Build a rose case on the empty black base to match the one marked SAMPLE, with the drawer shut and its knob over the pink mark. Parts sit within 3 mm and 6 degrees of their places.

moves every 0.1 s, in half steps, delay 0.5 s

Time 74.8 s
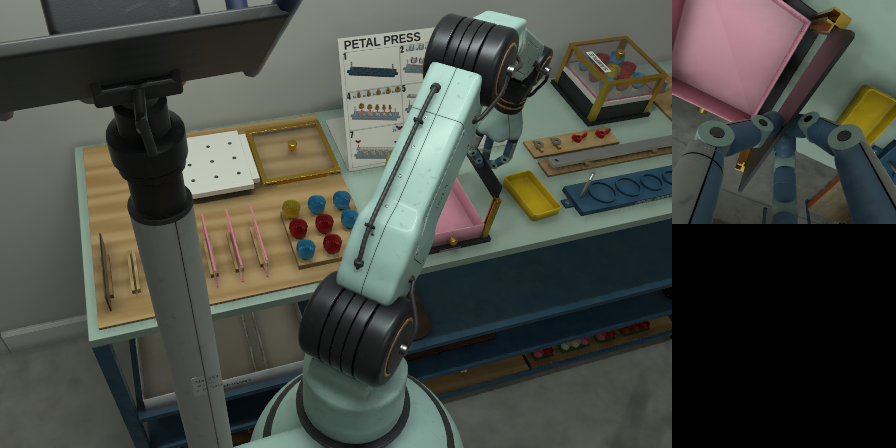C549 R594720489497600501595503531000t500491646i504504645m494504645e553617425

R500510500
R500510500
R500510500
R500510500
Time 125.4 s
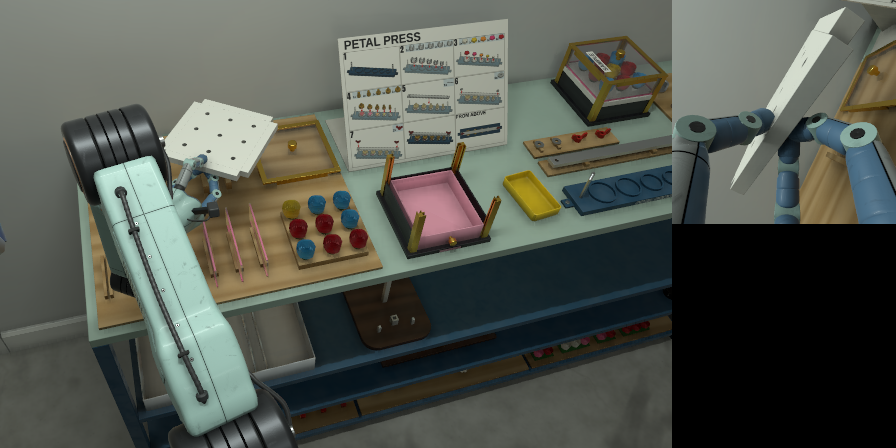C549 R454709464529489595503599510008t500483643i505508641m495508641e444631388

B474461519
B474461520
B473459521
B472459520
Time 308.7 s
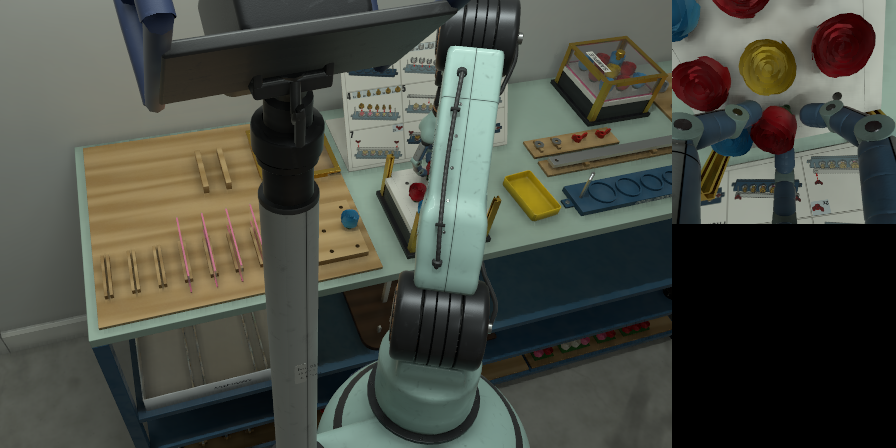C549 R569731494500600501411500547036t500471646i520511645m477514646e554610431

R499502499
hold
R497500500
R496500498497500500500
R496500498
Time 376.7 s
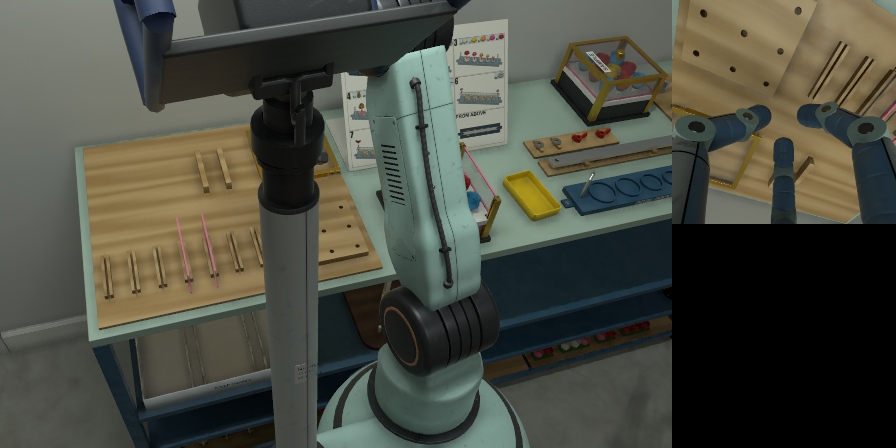C549 R489715464500600500404500473025t500480646i518510647m482510647e522595408

R425540463
R436546466
R452550474
R468544483
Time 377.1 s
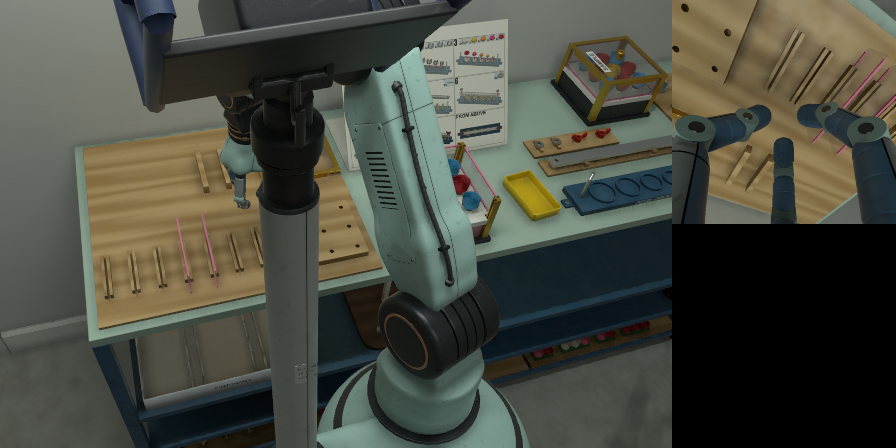C549 R470720454500600500405500470025t500480646i518510647m482510647e513598407

R482532492
R492518497
hold
R500500500
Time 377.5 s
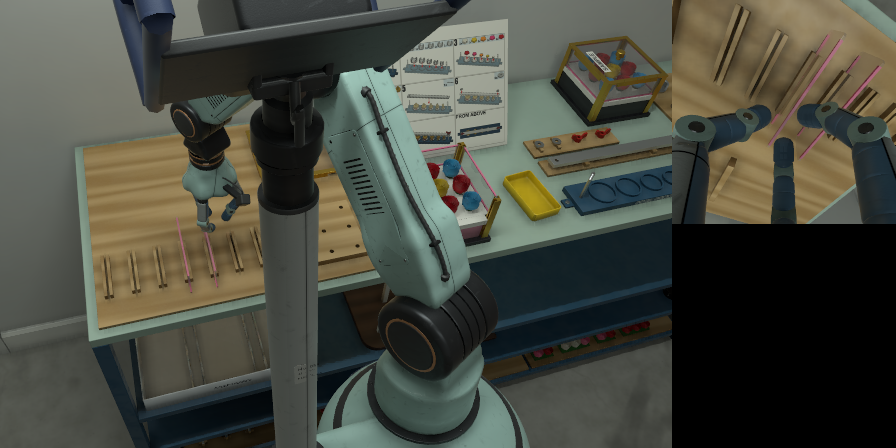C549 R458728448500600500405500470025t500480646i518510647m482510647e505603408

hold
R500502500
R500512500
R503524500500498500500
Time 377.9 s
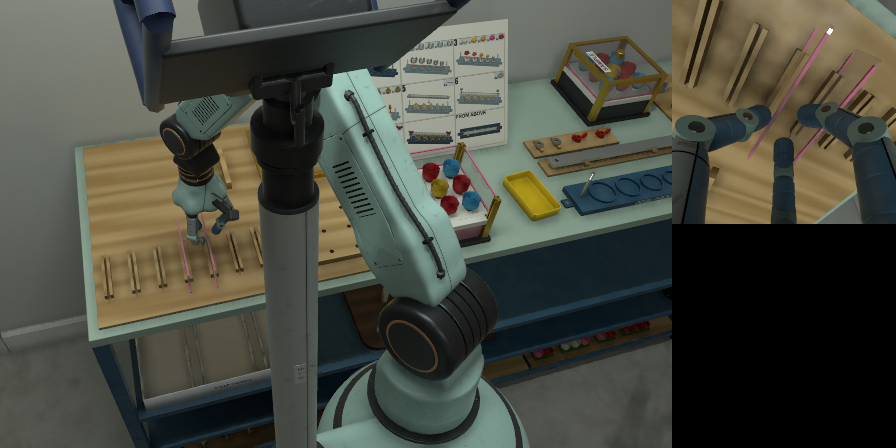C549 R454734446500600500405500470025t500480646i518510647m482510647e500607410

R503532500
R501532501i498499499m501500499
R501524501t500503499i494497497m506497497
R501514499t500501501i499499500m501499500
R500510500t500503499i495497498m505497498
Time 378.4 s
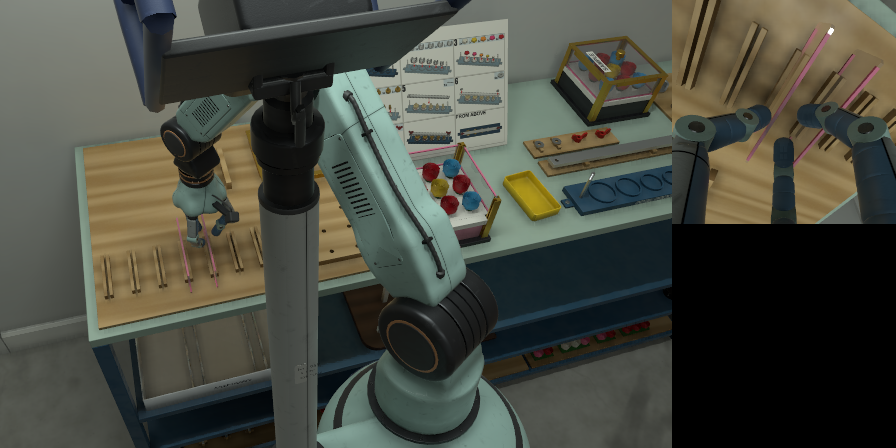C549 R454736446500600500405500470025t500480646i518510647m482510647e500608410

R500510500t500508497i489493495m511494495
Rt500500501i502501501m499501501
R500502500t500497502
hold
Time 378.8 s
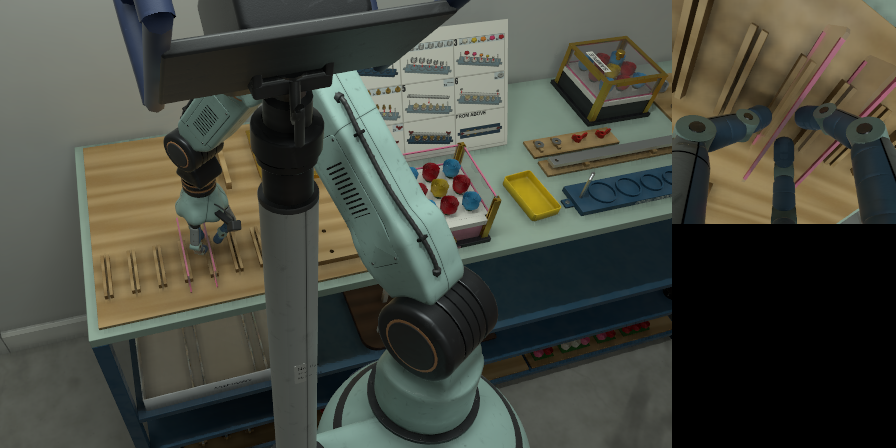C549 R455742446500600500405500469019t500481646i515509645m485509645e498611413

hold
Rt500505500i496498501m503498501
Ri496498500
R499500499t500506500i495497500m504497500
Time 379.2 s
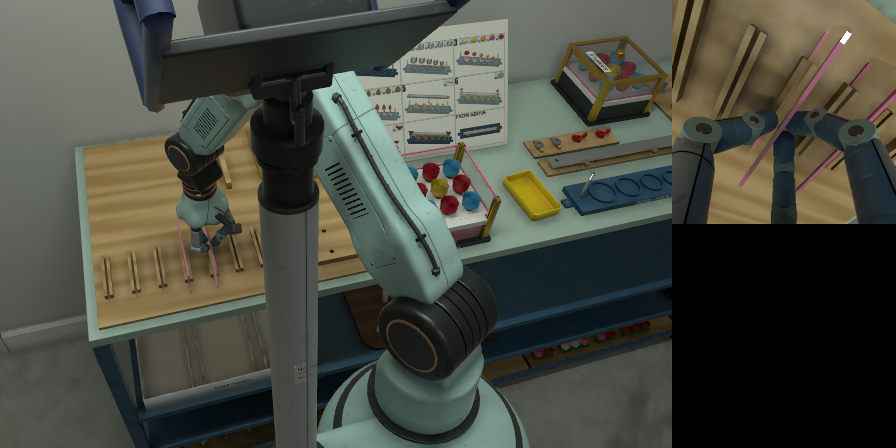C549 R454743446500600500405500469016t500483646i513508645m487508645e497612413

Rt500506500i495497500m505497500
Rt500505500i495497500m505497500
Rt500506500i495497500m505497500
Rt500500499i494496499m501499499
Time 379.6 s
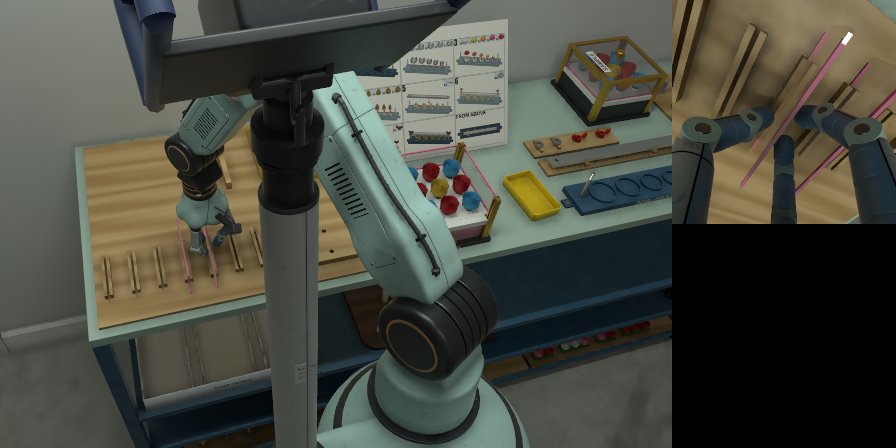C549 R454743446500600500405500469015t500485647i514508647m486508647e497612413

Rt500505497i494496496m506496496
Rt500513492i485490489m516490489
Rt500522488i479487483m523486483
Rt500523486i477485481m524485481
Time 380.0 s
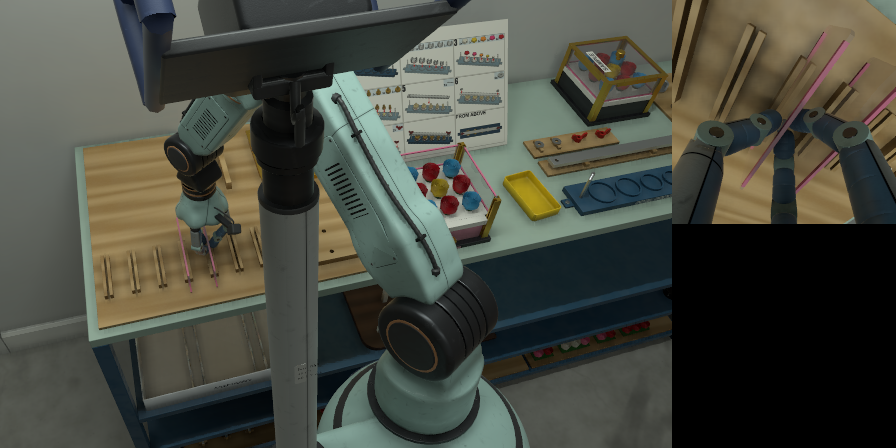C549 R454743446500600500405500469006t500489647i510506648m490506648e497612413

hold
Rm522485482
hold
hold
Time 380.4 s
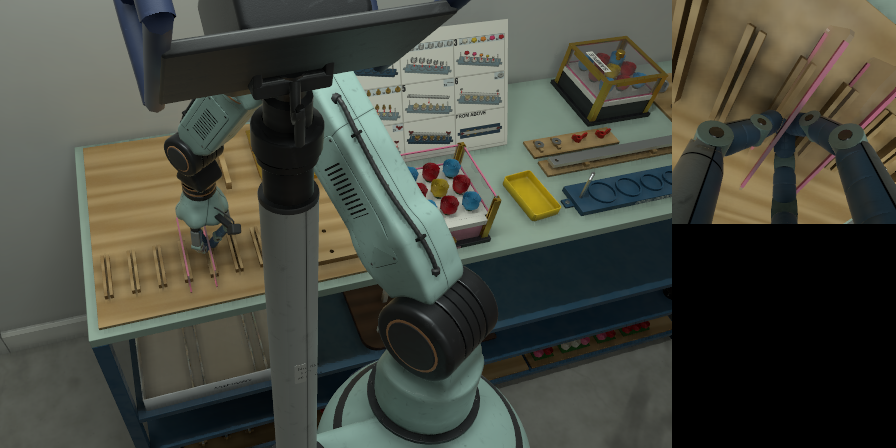C549 R454743446500600500405500469000t500490647i506504646m494504646e497612413

R500498500
R500496500
R500494500i478484481m521484482
R501492499
R501492499
R500492500
R500490500
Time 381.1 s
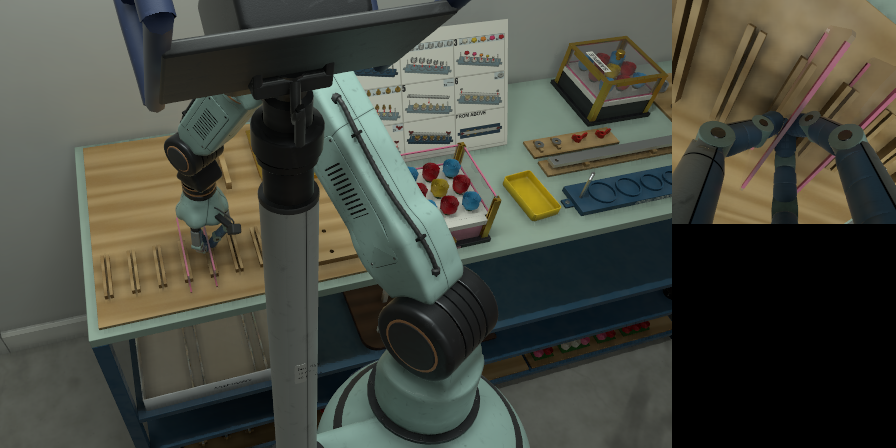C549 R454743446500600500405500469000t500491646i505505646m495504645e497612413

R500490503i479483482m521483483
R501488501
R500488500
R499492499
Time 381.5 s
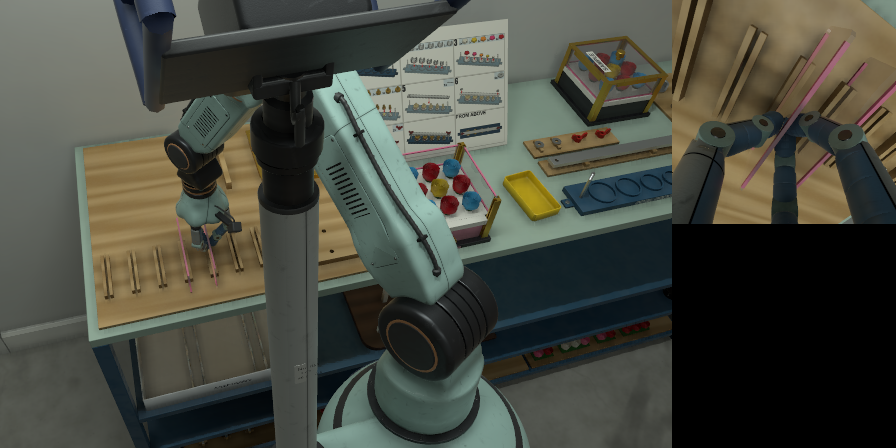C549 R455742446500600500405500469000t500491646i505504646m494504645e498611412

hold
hold
hold
R500486500i480483482m520483483
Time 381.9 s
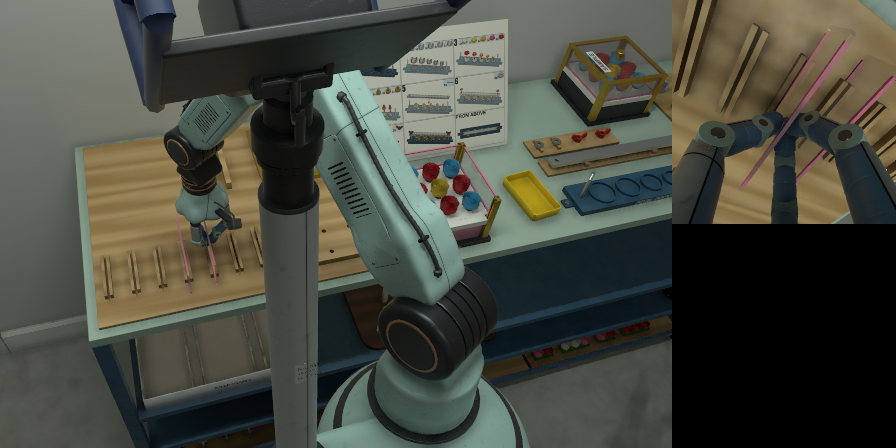C549 R455740446500600500405500469000t500491646i505504646m495504646e499610412

R501470499
R506452500
R508440503500502500500
R521432505500508500500
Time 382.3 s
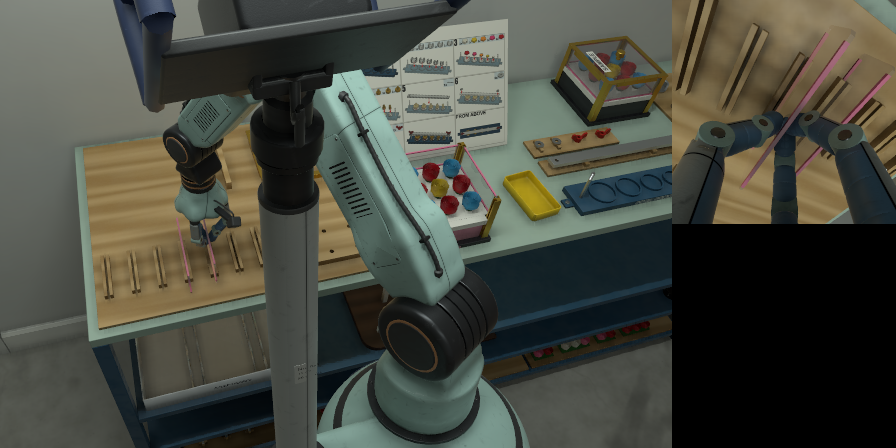C549 R454739446500600500405500469000t500491646i505504646m495504646e499610411

R538430506499516499500
R558436507499520499500t500522486m519483483
R571450506497522500500t500522487i476486481m524486481
R575460508499526501500
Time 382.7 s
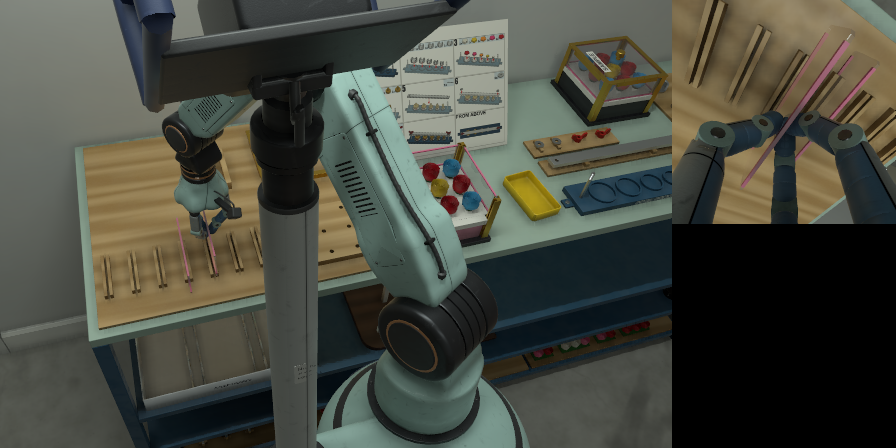C549 R455729446500600500405500470000t500491646i505504646m495504646e503604408

R573470509499528499500
R568478509499530499500t500521487
R561486507497530500500i477485480
R555488507497530500500
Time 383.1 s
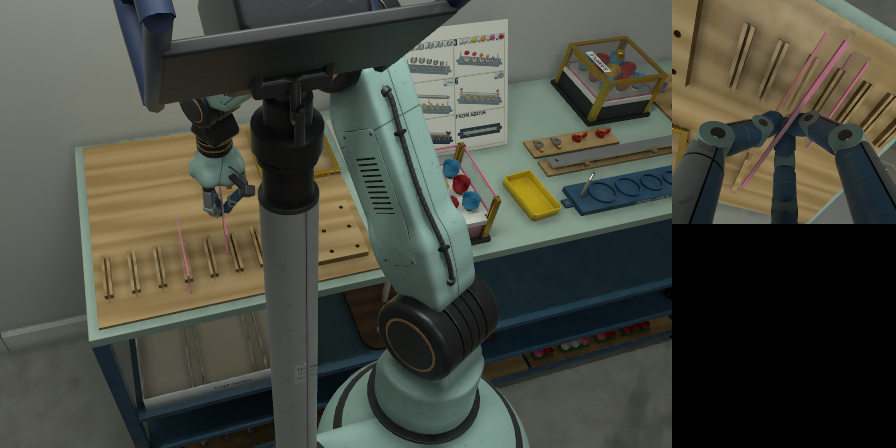C549 R465717447500600500402500481000t500491646i505504646m495504646e511598404

R555488507499530499500
R551490505499530499500
R548490505499530499500
R549492507497528500500
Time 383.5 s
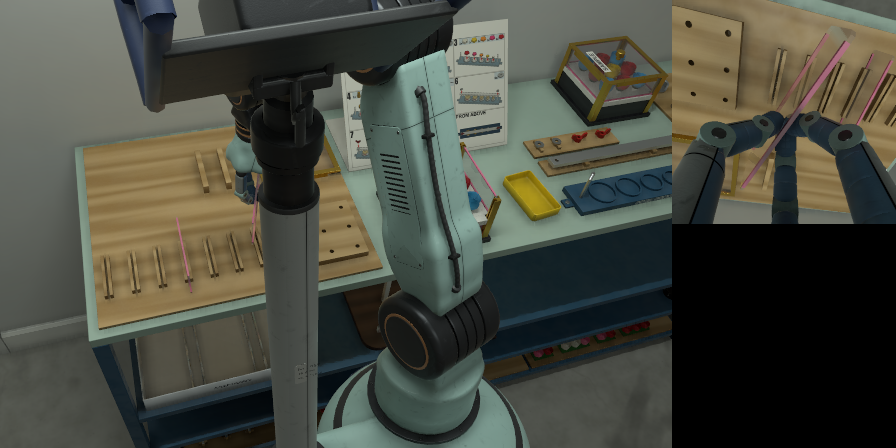C549 R480711449499600499400499503000t500492646i505505646m495505646e522591400

R551494508499530501500
R553496508500530500500
R553496508499530499500
R559496508499530499500
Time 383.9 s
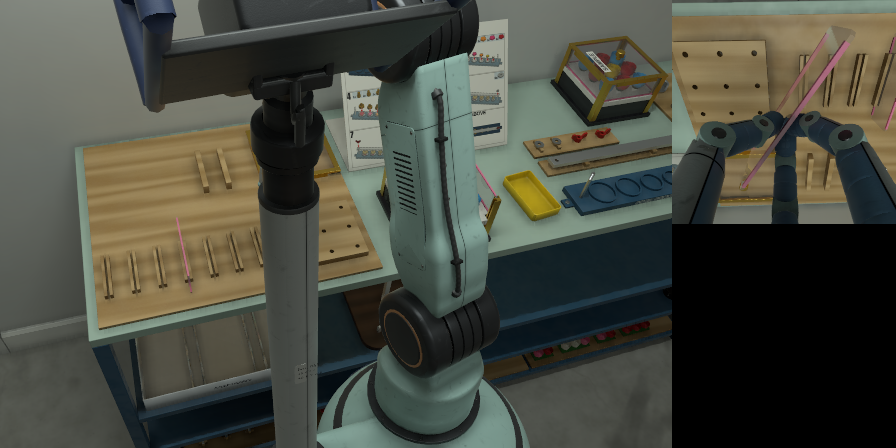C549 R493708451498600498404499528000t500492646i505505646m495505646e529588397

R566498507499530499500
R576500509497528500500
R583500511499528501500
R586500511500528500500
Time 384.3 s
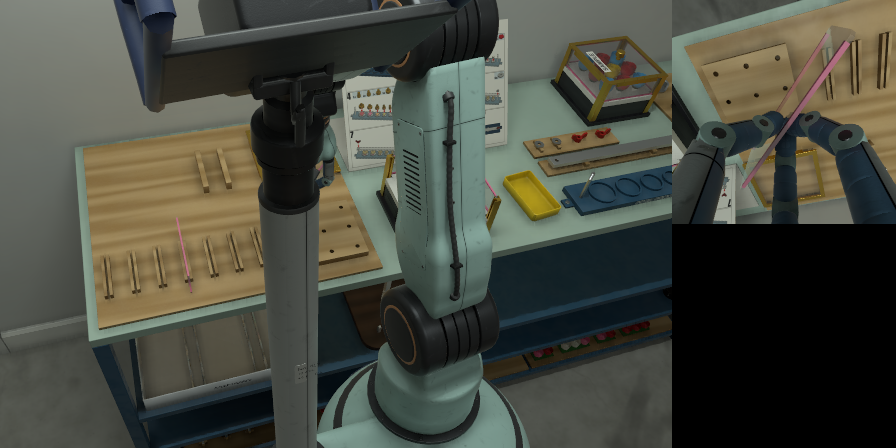C549 R504707453497600497413499549000t500492646i505505646m495505646e533587395

R587500510499528499500
R587500510499526499500
R589500511499526499500
R589500511499526499500
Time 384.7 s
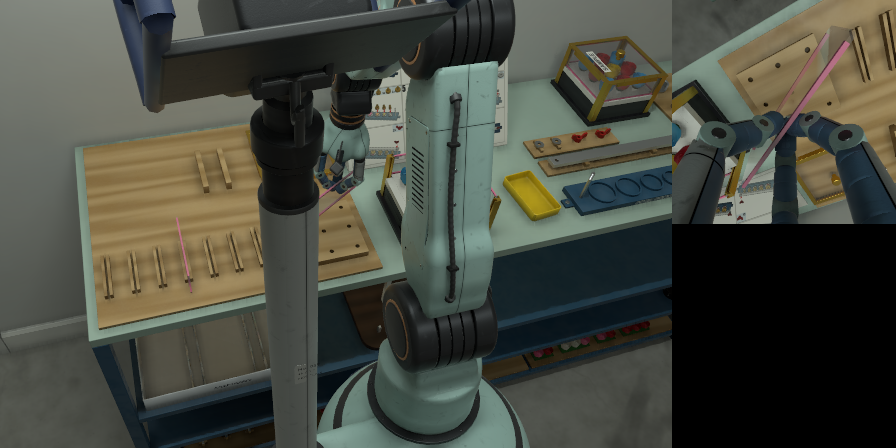C549 R518707455496600496424499565000t500492646i505505646m495505646e536586395

R590500510499526499500
R590500510499524499500
R590500510499524499500
R593500510499526499500
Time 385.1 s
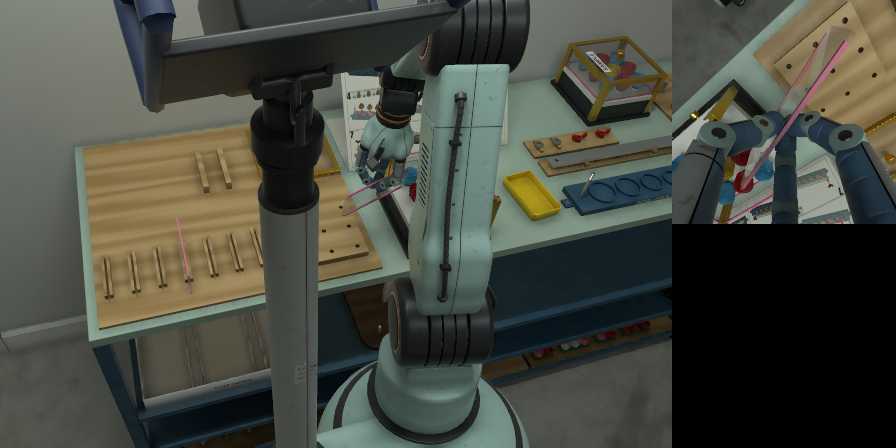C549 R537707457494600496439499579000t500492646i505505646m495505646e541586395

R590500510499524499500
R582504509499514499500
R565512509
R541520506500500497500
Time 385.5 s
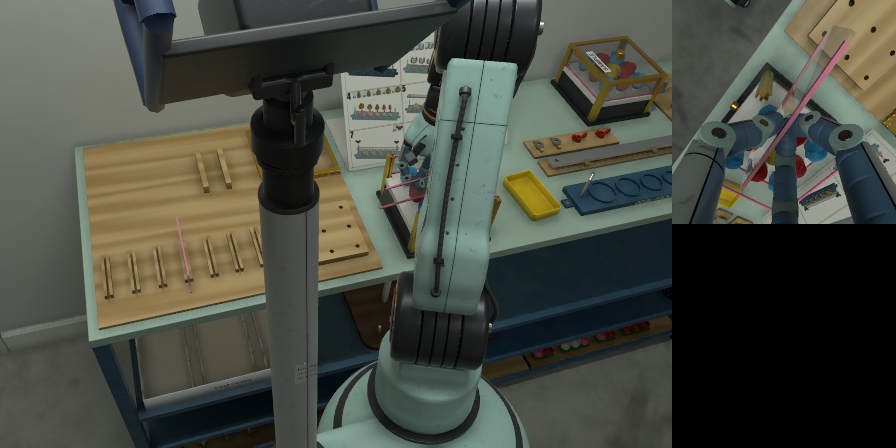C549 R557707460493600496455500590000t500492646i505505646m495505646e546587398

R520522504
R506514500
hold
hold
